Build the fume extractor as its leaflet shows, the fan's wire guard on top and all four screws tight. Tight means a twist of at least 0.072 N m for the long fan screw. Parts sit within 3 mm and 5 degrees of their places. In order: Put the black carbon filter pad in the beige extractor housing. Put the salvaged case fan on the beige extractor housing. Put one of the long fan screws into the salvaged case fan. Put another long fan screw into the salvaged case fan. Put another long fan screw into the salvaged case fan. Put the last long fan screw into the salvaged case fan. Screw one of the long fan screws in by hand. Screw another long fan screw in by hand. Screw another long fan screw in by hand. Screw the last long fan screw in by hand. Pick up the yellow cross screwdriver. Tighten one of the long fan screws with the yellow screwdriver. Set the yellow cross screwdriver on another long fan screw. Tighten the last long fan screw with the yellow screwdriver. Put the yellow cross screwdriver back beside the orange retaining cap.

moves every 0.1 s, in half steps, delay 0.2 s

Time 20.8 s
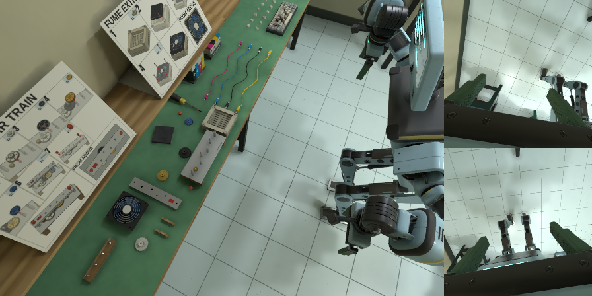C561 R633692444500600500532500595110e655674508 L591713290500600500532500595110e661681265

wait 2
R501500497497500499500
R501502493495502498500
R503502488492504497500
R505502482489506496500
R505502478484506494500e503504505
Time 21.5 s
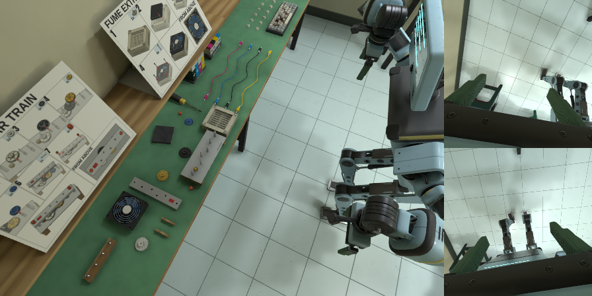C561 R633692443501600497533502594110e655674508 L591713290500600500532500595110e661681265

R507502472481508494500e504504509
R507500470478510491500e503508510
R509498464475512490500e502508508
R509496460471516487500e501514511
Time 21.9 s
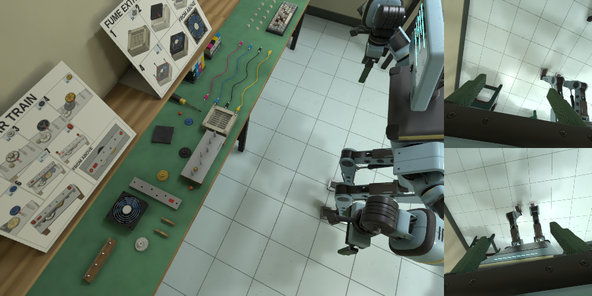C561 R634693438504599485539512591110e655675509 L591713290500600500532500595110e661681265

R511492454468518484500e501514511
R510486453466518481500e503512512
R511478450464520477500e503512512
R509472449462522476500e502516513
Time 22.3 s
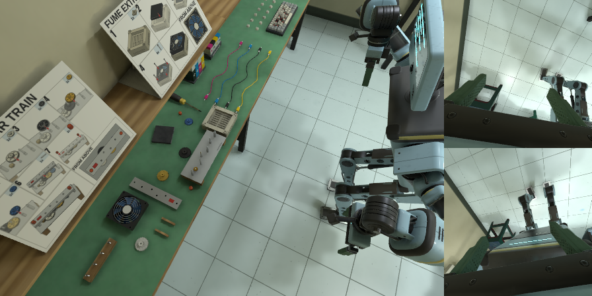C561 R637691429511592464551526582110e655678511 L591713290500600500532500595110e661681265

R509464449460524473500e503518514
R506456453457526467500e503520516
R500448455457528463500e506518517
R495440458456530459500e505518515
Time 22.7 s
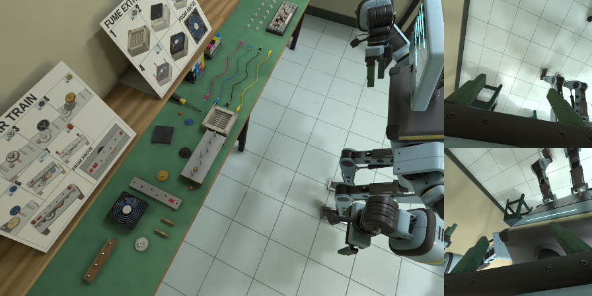C561 R639685418519575437569535563110e656680514 L591713290500600500532500595110e661681265

R489434463454530456500e506522517
R484426472454532451500e507524519
R478422482455532444500e506524517
R473418491454530438500e509522518
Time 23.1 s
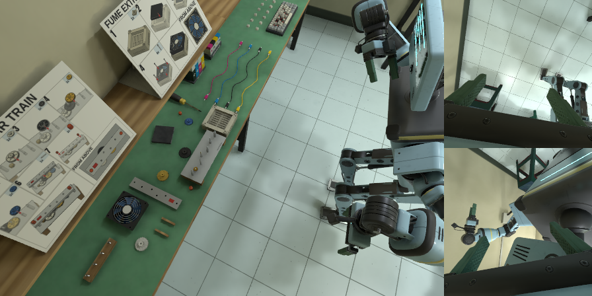C561 R637671409521544412590526534110e657684517 L591713290500600500532500595110e661681265

R470416502452528430500e512522521
R467416514452526421500
R464420527453522412500
R459430535452518406500
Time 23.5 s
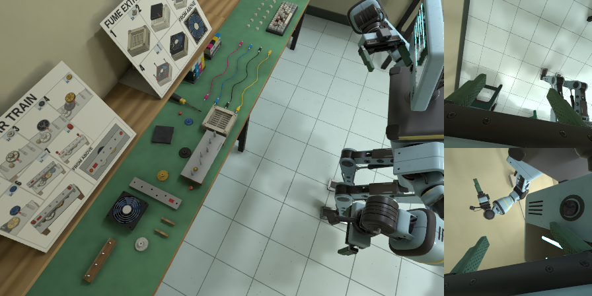C561 R631654408511503401598486510110e659688521 L591713290500600500532500595110e661681265

R455440544452514401500
R448454552450512398500
R438470559448510398500
R426490567448512403500
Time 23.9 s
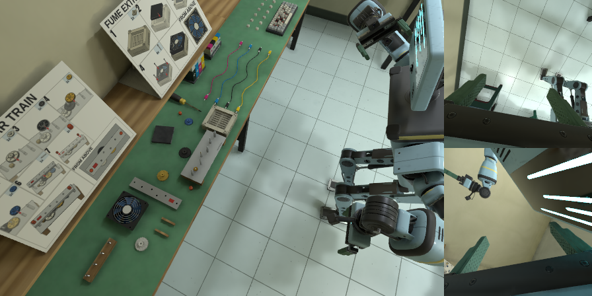C561 R622639416487469406567427515110e663693526 L591713290500600500532500595110e661680265

R414512575450516407500
R408534585453520412500
R405556593453526418500
R410576598457530421500
